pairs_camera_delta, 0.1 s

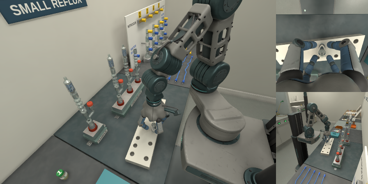R 76 158 599, 8 75 66, -94 27 -19, 51, tips 0 -35 157, 35 0 157, 0 35 157, -34 0 157. Base. Camera 604, -7 -75 -66

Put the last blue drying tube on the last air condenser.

position x=+2 y=+17 z=+15 rotation rx=-0.1 ry=-0.3 rz=+0.1 grip=-20 thumb thumb_x=+0 thumb_y=+11 thumb_z=+0 index index_x=-12 index_y=+0 index_z=+0 middle middle_x=+0 middle_y=-11 middle_z=+0 ring ring_x=+12 ring_y=+0 ring_z=+0 | base forward=+0 left=+0 turn_left=+0.0
